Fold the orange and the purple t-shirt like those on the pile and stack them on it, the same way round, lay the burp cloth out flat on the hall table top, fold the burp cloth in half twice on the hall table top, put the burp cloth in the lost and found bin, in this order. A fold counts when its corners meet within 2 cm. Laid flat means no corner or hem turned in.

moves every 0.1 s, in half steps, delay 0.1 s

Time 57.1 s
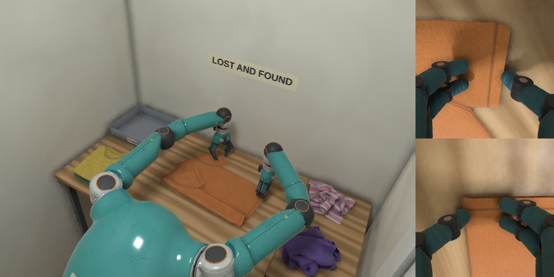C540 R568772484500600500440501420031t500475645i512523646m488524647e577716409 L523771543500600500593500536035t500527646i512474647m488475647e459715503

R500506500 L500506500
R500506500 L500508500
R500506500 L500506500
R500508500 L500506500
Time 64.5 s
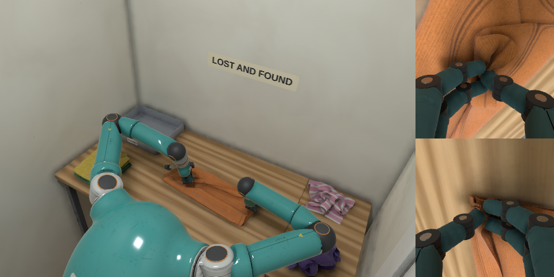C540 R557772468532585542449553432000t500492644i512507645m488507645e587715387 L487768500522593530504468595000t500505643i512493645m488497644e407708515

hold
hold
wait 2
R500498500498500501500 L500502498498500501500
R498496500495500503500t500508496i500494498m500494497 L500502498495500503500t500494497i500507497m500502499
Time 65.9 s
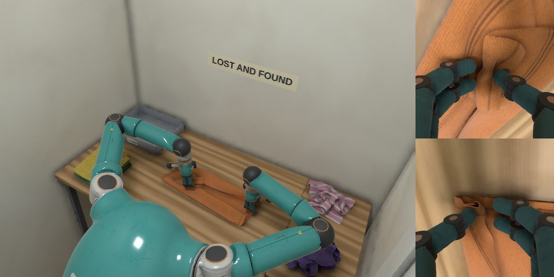C540 R555771465517596522442528423020t500481645i512518647m488518647e586713390 L487769496511598516507483598021t500520646i512482647m488482646e411708515

R493498488485500513500i500501500 L499500487490500506500t500502500i500498500
R491498487483500510500 L497500485490500506500i500498500m500498500
R491498487483500510500 L497500485492500506500t500501500e511492498
R491500487483500512500m500501500 L499500485492500506500t500501500
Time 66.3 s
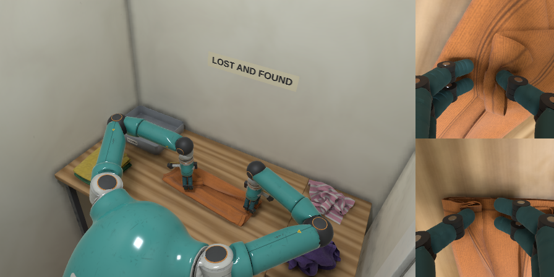C540 R553770462508599510440513421021t500480645i512518647m488518647e585713391 L486769493507599510507490599025t500521646i512479647m488480647e412708515

R491500487483500512500 L499500485490500506500m500499500
R490500489485500513500 L498500483490500508500t500501500i500499500m500499500
R490500491485500513500 L499500485490500508500
R490500489485500511500t500498501i500502500m500502500 L501498486492500506500t500502500i500498500m500498500
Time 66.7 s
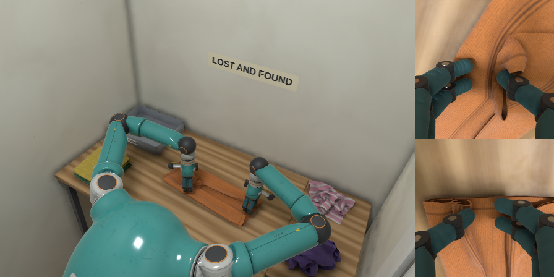C540 R550770459498600498440497420021t500480645i512518647m488519647e585714394 L486769489502600503508497600027t500523646i512479647m488479647e415708515

R491494487488500507500 L499492485495502505500
R492488490493500504500t500497500i500503500m500503500e497486503 L497484485t500502500i500498500m500498500
R494480492e498484501 L498476489498504500500
R495476495t500498500i500502500m500502500 L498472493498506500500t500501500m500499500
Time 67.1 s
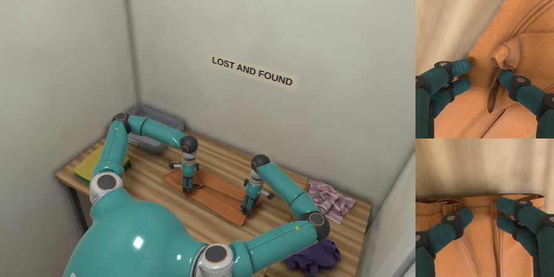C540 R548768457494600492440490420027t500478646i512521647m488521647e584712395 L485766486500600500510500600031t500525646i512477647m488477647e416706515

R497474497 L497472497500510500500t500501500i500499500m500499500
R500472498502500499500t500498500i500502500m500502500 L498472501500514500500i500499500m500499500
R502470499505500497500 L495472505500516500500
R502470500505500497500t500498500i500502500 L492472508500516500500t500501500i500499500m500499500
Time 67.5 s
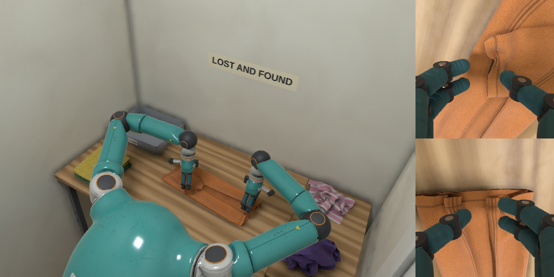C540 R548762457496600494440492420030t500476646i512523647m488523647e584709393 L485759486500600500519500598033t500525646i512476647m488476647e415704515

R500470500503500497500 L489474510500516500500
R500474498503500497500t500499500m500501500 L489474512500516500500
R502474500503500497500i500501500 L487474511500516502500
R501472502503500497500t500499500i500501500m500502500 L485476511500516502500
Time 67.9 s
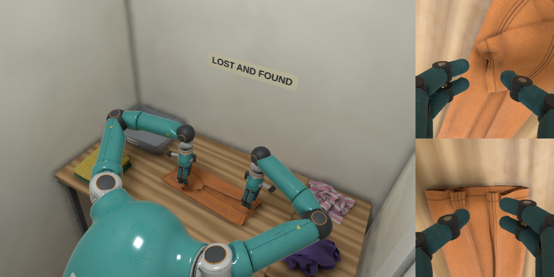C540 R549756456498600496440496420032t500475646i512524647m488524647e584707393 L482754488500600500530500595034t500526646i512475647m488475647e413702514

R501472502504500499500 L483478512500514500500
R502472500504500499500t500499500i500501500 L483480512500512500500t500501500i500499500m500499500
R504474501 L485480511500512500500
R502480500500500498500 L486482509500510500500
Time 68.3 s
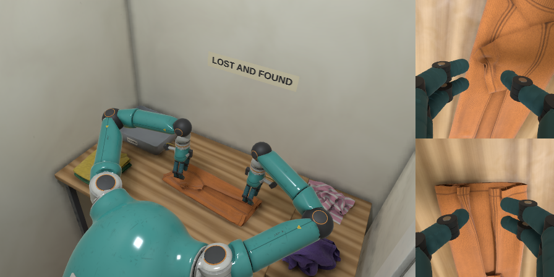C540 R549749457499600499440499420035t500474646i512525647m488526647e584704392 L479749491499600500541501591035t500527646i512475647m488474647e408700514

R502486500502500499500 L488488507500506500500
R500490500e499490496 L492494506500504500500
Re498492500
hold
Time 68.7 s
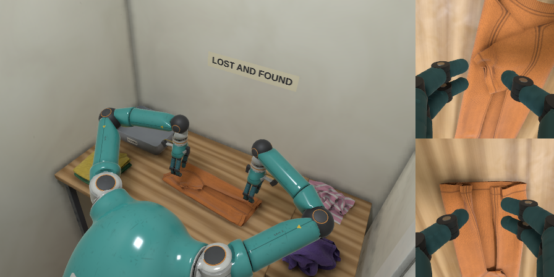C540 R549747457500600500440500420035t500473646i512525647m488526647e583702392 L477747492500600500544501590036t500527646i512474647m488474647e405700513

hold
L500500500
L502500500500502500500
R498500500500506498500 L510500500500506500500
R495502495502512499500 L520502503500510500500
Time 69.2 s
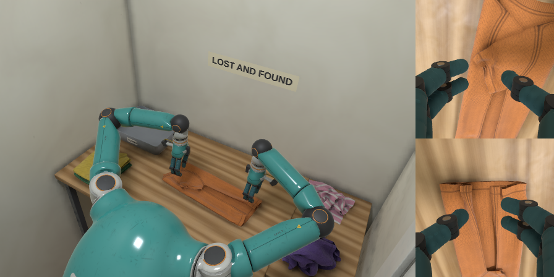C540 R549747457501600500438501421035t500473646i512525647m488526647e583702392 L478747492500600500546501589036t500527646i512474647m488474647e406700513

R492504492504518499500 L530502503500516500500
R492506490504524499500 L538502503498524500500
R489508487506528499500 L549502503498528500500
R487510485506534499500 L555504503498532501500e557504501
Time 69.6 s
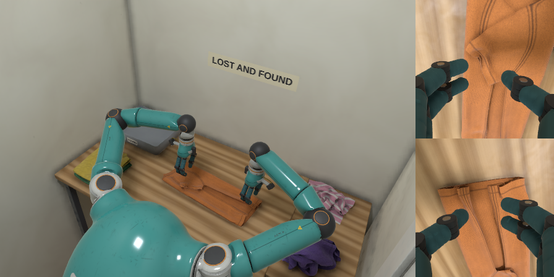C540 R547748455502600504426504433035t500473646i512525647m488526647e584702389 L486748493499600498560502580036t500527646i512474647m488474647e415702514

R487508485506536499500 L557504501500534500500e556502499
R487508487508534500500 L559504502500534500500e556504497
R486508488508534500500 L560504500498532500500
R488510489506536499500 L558504498498534500500
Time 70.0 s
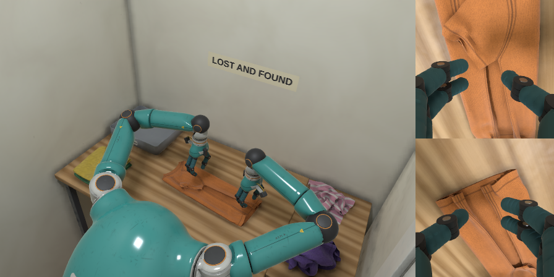C540 R544750452504600509411508455035t500473646i512525647m488526647e585702387 L499748493498600497578503562036t500527646i512474647m488474647e428703513

R490512491506536499500e499492494 L557504495498534500500
R490512491506534499500 L555504495498532500500
R490512491508534500500 L553504492498532500500
R492512492509534498500 L552506488499534498500
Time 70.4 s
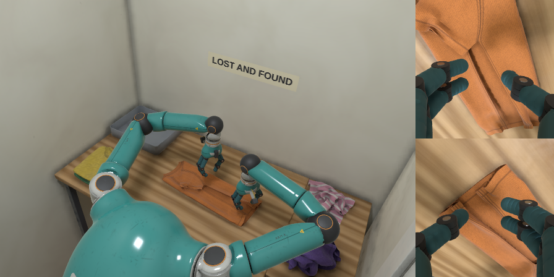C540 R542753450508599513402510481035t500473646i512525647m488526647e585701385 L511749491497600496591505540036t500527646i512474647m488474647e441704511

R491512494506534499500 L551508485500534498500
R491512496506534499500t500499500i500501500 L551508484500534500500i500499500
R493512496506532501500 L552508482498534500500
R494512499503528503500t500499500i500501500m500501500 L552510482499534498500t500501500m500499500
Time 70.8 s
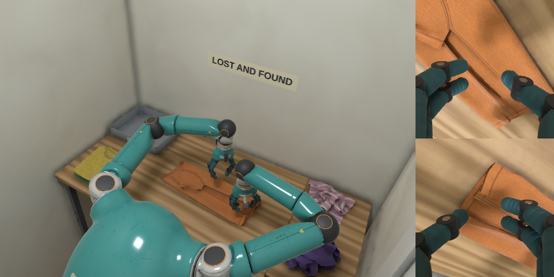C540 R540755449512598515401511504036t500473646i512526647m488526647e585701386 L521751488496600496598505518036t500527646i512474647m488474647e449706507

R494514501503524505500 L550512481499534498500
R494514501503524505500t500499500i500501500m500502500 L550514479499536498500t500501500i500499500m500499500
R496514499503526505500 L553518478501536496500m500499500
R496516499503526503500t500499500i500501500 L555520476501536496500t500501500m500499500
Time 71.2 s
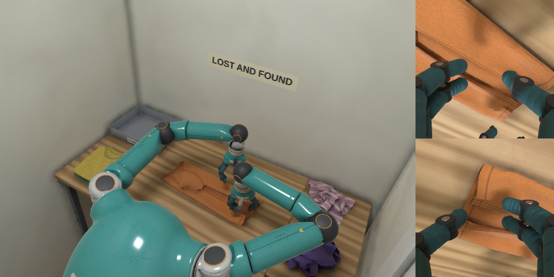C540 R539759449511598515404507527038t500472646i512527647m488527647e585703387 L533754483496600496599503488038t500528646i512473647m488473647e463708500

R494516499503526503500 L555524476499536498500
R494514499503524505500t500499500i500501500 L553524478499534498500t500501500i500499500m500499500
R494516499503526505500e499502504 L551524477499534498500
R494516499503526505500t500499500i500501500m500501500e499502504 L549524475500536498500t500501500i500499500m500499500
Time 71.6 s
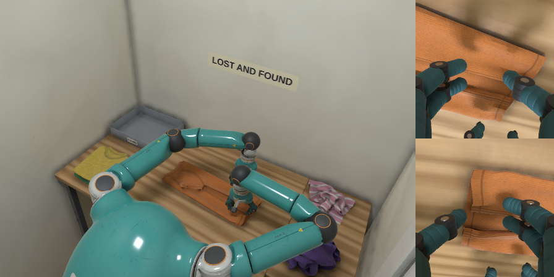C540 R538762449512598515411504545040t500471646i512528647m488528647e585704388 L545759478496600496592502462040t500529646i512472647m488472647e474710491

R496514501501522504500e499502506 L545522474500532498500
R496514501501518502500 L540520472499526498500
R496510501502514500500 L530514478500520498500
R498508500501510502500 L520510486500514498500
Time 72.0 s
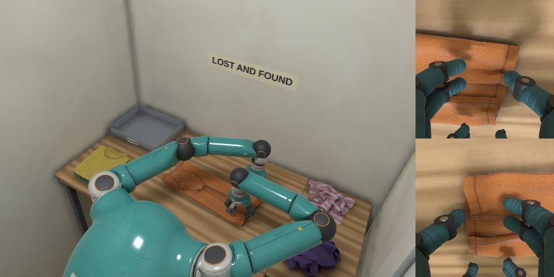C540 R537765449512598515418501558041t500470646i512528647m488529647e585705390 L553764472496600496582501443041t500530646i512472647m488472647e481712481

R500504500 L510504492500508498500
R500500500500502500500
L500500500
hold
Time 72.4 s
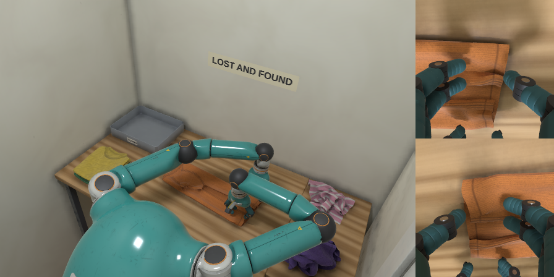C540 R537765449512598515420501560041t500470646i512528647m488529647e585705390 L555764471497600496580500440041t500530646i512472647m488472647e482713480

hold
R500504500 L500504500
R500510500 L500510500
R500514500 L502516500
R500518500 L504520499
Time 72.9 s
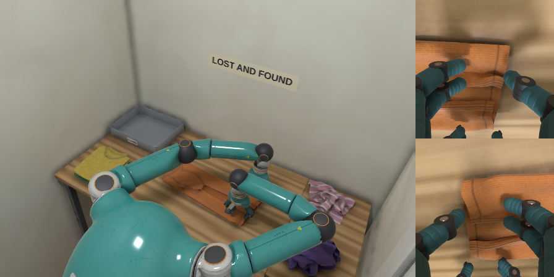C540 R537767449512598515420501560041t500470646i512528647m488529647e585706390 L555766471497600496580500440041t500530646i512472647m488472647e482714480

R498520500 L504522499
R498520500 L502522499
R498516500 L502518500
R500510500 L501512502
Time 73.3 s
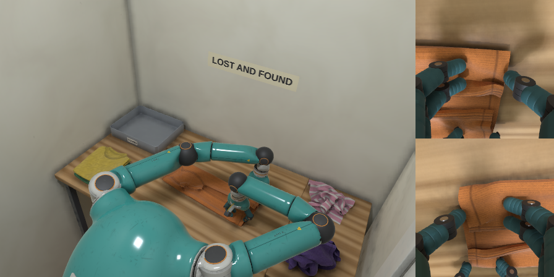C540 R536771449512598515420501560041t500470646i512528647m488529647e585708390 L555770471497600496580500440041t500530646i512472647m488472647e483716479

hold
R500502500
hold
hold
Li500499500
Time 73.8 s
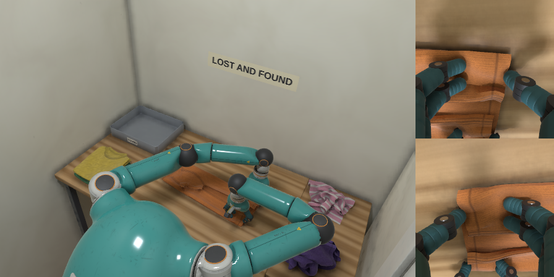C540 R536772449512598515420501560041t500470646i512528647m488529647e585709391 L556771471497600496580500440041t500530646i512472647m488472647e483716479

R502502500 L500502500
R502504500 L500506500
R501506502 L500508500i500499499
R500506502 L500508500
R500506500i500501500
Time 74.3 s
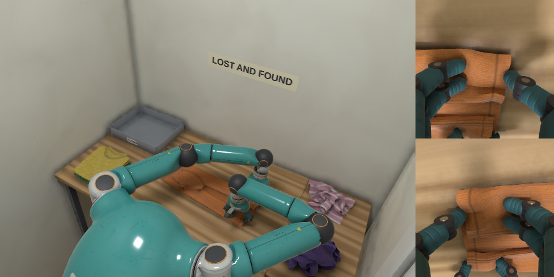C540 R536773449512598515420500560041t500470646i512528647m488529647e585709391 L556772471497600496580500440041t500530646i512472646m488472647e483717479

Ri500502500 L500506500m500499500
Rm500500499
R502506500 L500506500i500499501
Lm500499500
Ri500502501
Lt500501499i500498501
Ri500503501
hold
Rt500499499 Li500498502
Lt500500501
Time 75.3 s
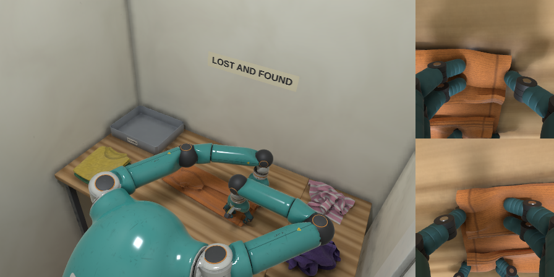C540 R536773449511598515420500560042t500470645i512528646m488528646e585709390 L556772471497600497580501440042t500530645i512472647m488471646e483717479

Ri500503502 Lt500499500i500499501m500501500
Lt500495499i500503499m500504499
Rt500500501 Lt500493499i500505499m500506499
Lt500496500i500503500m500504500
Lt500499500
Ri500504502 Li500502500m500502500
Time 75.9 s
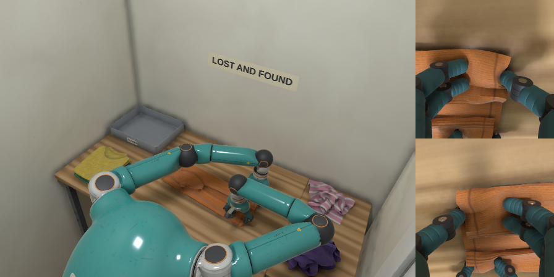C540 R536773449511598515420500560042t500470646i512528647m488528646e585709390 L555773471497600497580501440033t500525645i512475646m488476646e483717479

Lm500501500
Rt500503500i500500501m500498500
R500506502t500507498i500496499m500496499 L500506500t500500501i500500501
R498506501t500515496i500489498m500490498 L500506502i500501501
R497506503t500523491i500481494m500482495 L497508503t500495499i500503500m500504499
R497504503t500526488i500477492m500478493 L495508503t500486495i500510498m500511497
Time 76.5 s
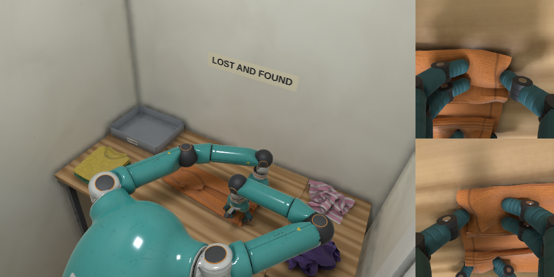C540 R536773450511598515420500560024t500481643i512522645m488522645e585710391 L555773471497600497580501440032t500525645i512476646m488477646e483717480

R497504503t500519492i500482494m500483495 L497506503t500476490i500517495m500518494
R497504503t500507498i500491498m500491498 L498506501t500474488i500521493m500521493
R497504503t500503501i500494500m500495500 L498506501t500481491i500517494m500517494
R497504503t500503501 L495504503t500487495i500513496m500514496
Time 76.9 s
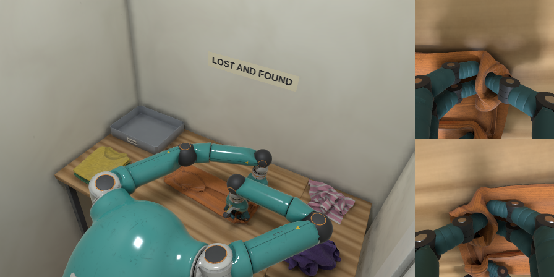C540 R535774450512598515420501560000t500494638i512509642m488509643e585710393 L554773472497600497580500440000t500507639i512489642m488490642e482717481

R497504503t500504500 L495504503i500512497m500513496
R497506503t500507498i500494499m500493498 L497506503t500485493i500513496m500515495
R495506503t500510496i500491498m500491497 L497508503t500483491i500515494m500516493
R495506505t500513494i500489496m500489495 L495508505t500481490m500517492
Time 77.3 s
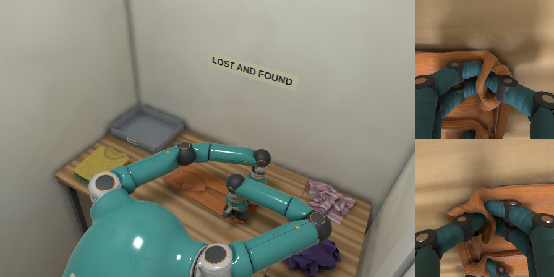C540 R535774451512598515420501560000t500493640i512507643m488509644e584710393 L554773472497600497580500440000t500508641i512491643m488491644e481717482

R495506505t500519490i500485493m500484492 L495506505i500516493m500517492
R495506503t500520489i500484493m500483492 L495506505t500480489
R495506503 L495508505m500518492
R495506503i500483492 L495508505
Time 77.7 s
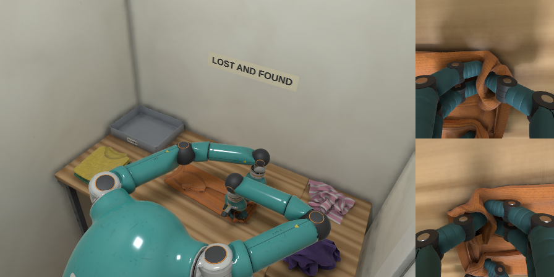C540 R534773452512598515420501560000t500494641i512507643m488508644e584710395 L553773473497600496580500440000t500507641i512491643m488491644e480717484

hold
Lm500518491
L499506504i500517493
R500506502m500483491
hold
Lt500479488
Li500517492
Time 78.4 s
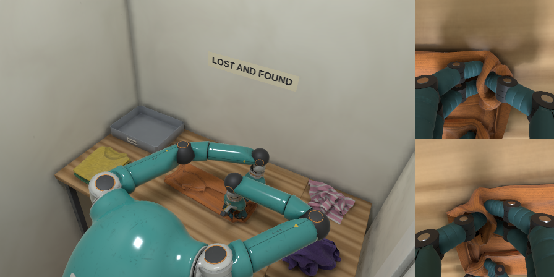C540 R533773452512598515420501560000t500494641i512507643m488508644e584710395 L552773473497600496580500440000t500507641i512491644m488492644e480717484

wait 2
R500502500 L498502501
R498494500 L497496503
R498484501 L495484505
R496474501t500520488 L495472505m500519491
R493466502 L495464505
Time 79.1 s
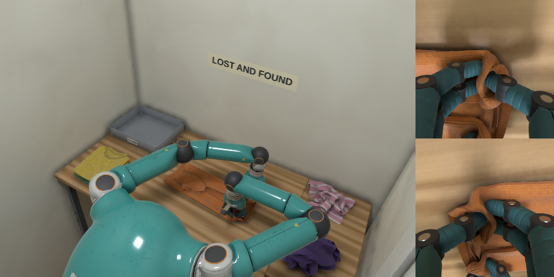C540 R533771452512598515420501560000t500494641i512508644m488508644e584709395 L552771474497600496580500441000t500507641i512491644m488492644e479717485

R491460504 L495460503t500479488
R490458506 L493460504i500518491
R490458508 L490458508
R486460509 L487460509t500478487
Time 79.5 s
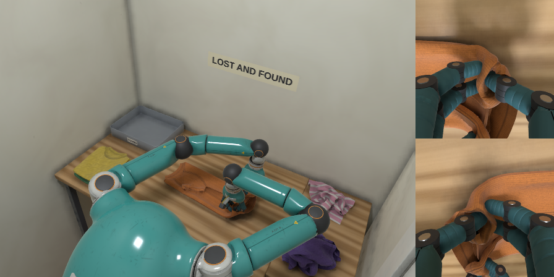C540 R531761453512598515420501560000t500495641i512508644m488508644e582704397 L550761475497600496580500440000t500507642i512491644m488492645e478711486

R483462510 L487462511
R483466510 L485466511
R485472511 L485472511m500520490
R489480510 L487480511
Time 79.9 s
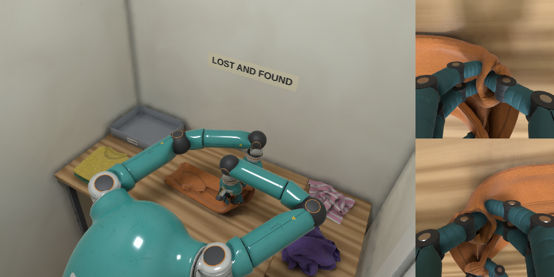C540 R527754455512598515420501560000t500495641i512508644m488508644e579700401 L547753478497600496580500440000t500507642i512490644m488492645e475707488

R492486508 L490486508
R497492505 Li500519491
L500498502
R500500500
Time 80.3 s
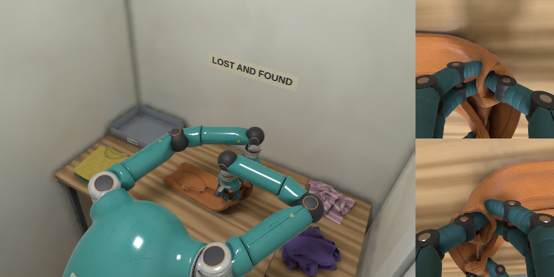C540 R526751457512598515420501560000t500495641i512508644m488508644e578699402 L545751479497600496580500440000t500507642i512490645m488492645e474706489

hold
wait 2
R505504497 L502504499
R507510496 L505510497
R512518493 L510516492
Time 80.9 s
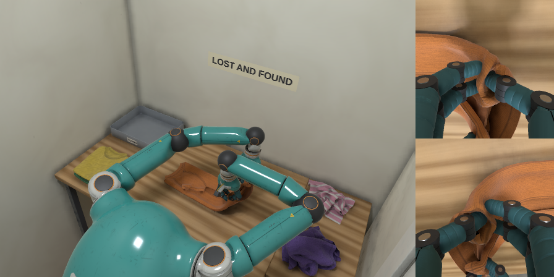C540 R527752456512598515420501560000t500495641i512508644m488508644e579700401 L546752479497600496580500440000t500507642i512490645m488492645e475706489

R516524492 L513520491
R519528490 L513524489
R517532490 L515528489
R515532489e511510482 L515532489
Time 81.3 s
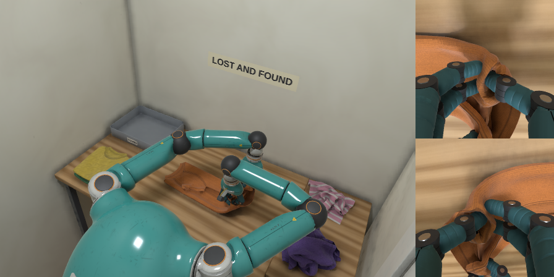C540 R530758454512598515420501560000t500495641i512508644m488508644e581703398 L548757477497600496580500440000t500507642i512490645m488492645e477709487

R515532489 L513534489
R513534491 L510534492
R510536492 L510534492
R510532494 L510532494
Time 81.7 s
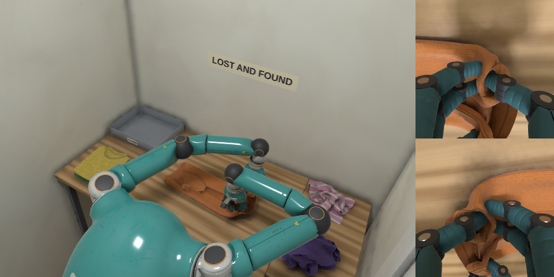C540 R533765452512598515420501560000t500495641i512508644m488508644e583707394 L551764475497600496580500440000t500507642i512490645m488492645e479713484

R509526496 L507528496
R505522497 L503522495
R502516499 L503514497
L500508500
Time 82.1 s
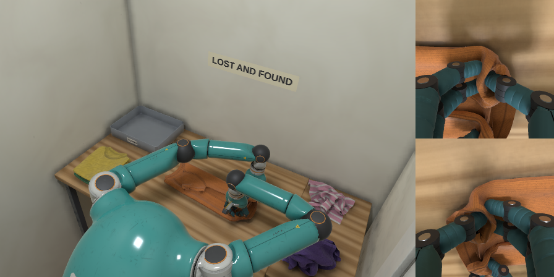C540 R535771451512598515420501560000t500495641i512508644m488508644e584709393 L552770473497600496580500440000t500507642i512490645m488492645e480716483

R500502500
L500500500
hold
Rt500519489m500483492 Lt500479488i500518491m500519490
R502500499i500483492m500484492 L502500499t500480489i500517492m500518491
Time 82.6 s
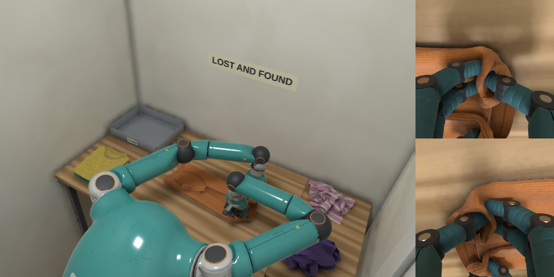C540 R535771451512598515420501560000t500495641i512508644m488508644e584710393 L553770473497600496580500440000t500507642i512490645m488492645e480716484

Rt500518490i500484493 L505500497t500481489
R505500497t500512494i500489495m500489495 L505500495t500487493i500512495m500512494
R507500496t500498501i500501500m500501500 L508502494t500501500i500501499m500500499
R510500494t500485504i500512502m500512502 L510502492t500514503i500490501m500488501
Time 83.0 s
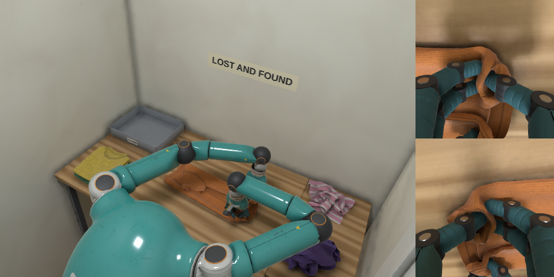C540 R536771451512598515420501560000t500494642i512508645m488509645e585710392 L554770472497600496580500440000t500508642i512490645m488491645e481716482

R510500494t500487504i500509502m500509502 L511502490t500511503i500492501m500491501
R508502492t500481503i500516502m500515502 L510500492t500519503i500484502m500484502
R508502492t500494501i500505501m500505501 L510500492t500507501i500494501m500494501
R508498492t500490500i500510500m500510500 L510496492t500511500i500489500m500489500
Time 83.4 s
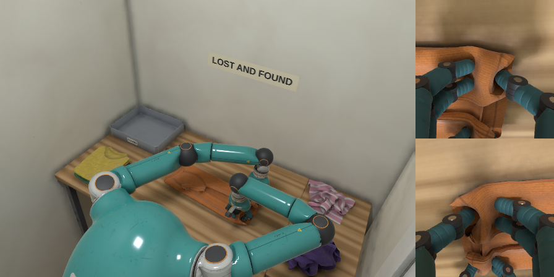C540 R537771449512598515420501560027t500477646i512521647m488521647e585709390 L556771471497600496580500440028t500524646i512478647m488478647e483716480

R508494494t500497500i500503500m500503500 L510494492t500503500i500496500m500496500
R507492496t500490500i500511500m500511500 L508492492t500510500i500489500m500489500
R505492495t500497500i500504500m500503500 L505492495t500503500i500496500m500496500
R505494497t500491500i500510500m500510500 L502494499t500508500i500491500m500491500
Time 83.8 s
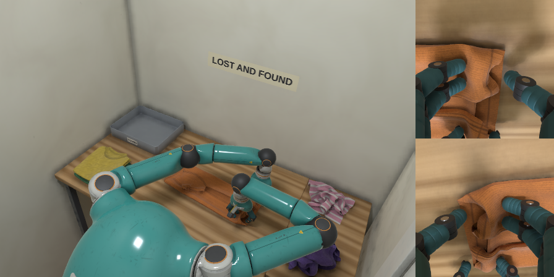C540 R539770448512598515420501560044t500469646i512530647m488530647e586709387 L558769469497600496580500440047t500533646i512469647m488469647e485715476

R504496499 L502496500i500494500m500494500
hold
Li500498500m500498500
hold
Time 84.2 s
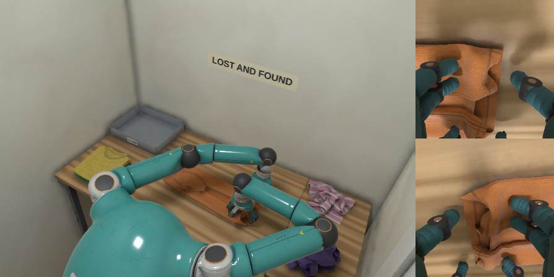C540 R540769448512598515420501560057t500463646i512536647m488536647e586708386 L558769469497600496580500440057t500538646i512463647m488463647e485715476

hold
R498502501 L498504500
R496506501 L498508501
R495512503 L497514505
R498516501 L497518505
R506512493 L504514499
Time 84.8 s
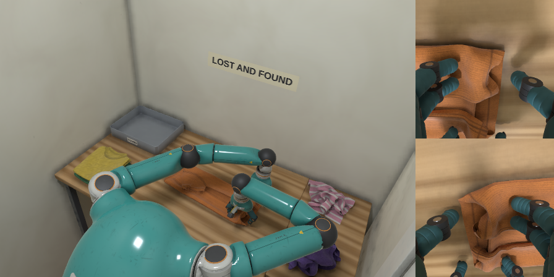C540 R539771448512598515420501560057t500463646i512536647m488536647e586710387 L557771470497600496580500440057t500538646i512463647m488463647e485716477

R514506485 L512506493
R519502482 L518500486
R519502482 L520500484
R518500484 L520502484
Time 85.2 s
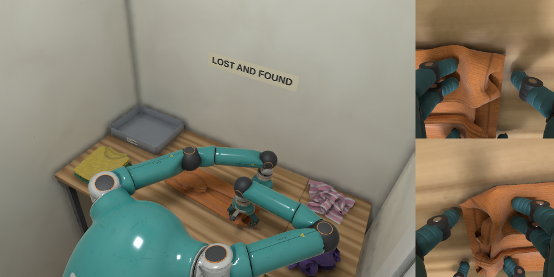C540 R542772445512598515420501560057t500463646i512537647m488536647e588710382 L560772468497600496580500440058t500538646i512463647m488463647e488716471

R519500482 L522500485
R519500482 L524498485
R518498484 L520498486
R511490490 L510488492
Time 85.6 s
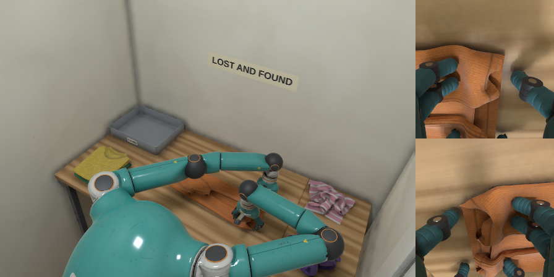C540 R546772441512598515420500560057t500463646i512537647m488536647e589709375 L565772464497600496580500440058t500538646i512463647m488463647e493716457

R503482495i500499500e498484491 L502478499i500501500m500501500
R500478500e497482495 L500474502e505488479
R497478503t500501500m500499500 L500478502t500499500e503488488
R490486508i500499500 L495484505t500495500i500503500m500503500e492488535
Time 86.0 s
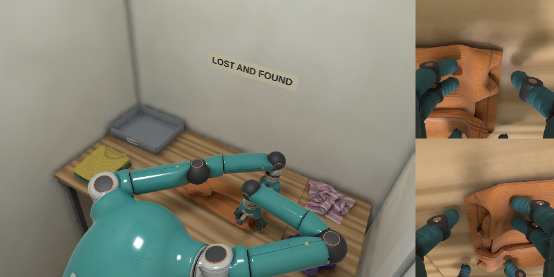C540 R547768440512598515420501560057t500463646i512537647m488536647e588706374 L566767464497600496580500440057t500538646i512463647m488463647e494713453

R482494516 L485494511t500499500i500501500m500501500
R479498520i500498500m500499500 L480498516t500496499i500504499m500504499
R481500518i500499500 L480496514t500501500i500501500m500501500
R482500516t500504499i500497499m500497499 L481498512t500501500
